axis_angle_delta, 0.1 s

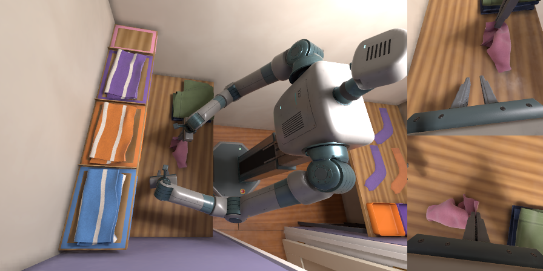R 532 -62 73, 23 1 -97, 4 -100 0, 3. L 618 155 84, 6 -45 -89, -99 -13 0, 29. Base. Camera 584 338 1202, -16 -35 -92, -98 -1 17

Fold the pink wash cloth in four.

right position: -0.3 -2.4 -1.5; rotation: -0.12 0.99 0.00 2.1; gripper: 0.6
base: 0.0 0.0 0.0
